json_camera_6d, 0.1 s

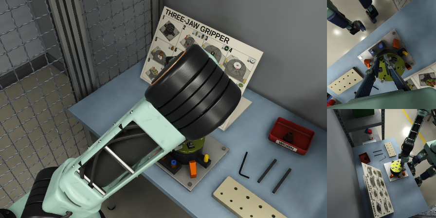R 37 98 937, -1 67 74, -46 -66 60, 18. Base. Camera 867, 1 -67 -74
{"arm": {"position": [0.037, 0.098, 0.937], "rotation": [-0.890, 0.334, -0.310, -0.455, -0.661, 0.597], "gripper": 0.018}, "base": [0.000, 0.000, 0.000]}

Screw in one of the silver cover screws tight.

{"arm": {"position": [0.037, 0.098, 0.936], "rotation": [-0.891, 0.334, -0.309, -0.455, -0.661, 0.597], "gripper": 0.007}, "base": [0.000, 0.000, 0.000]}
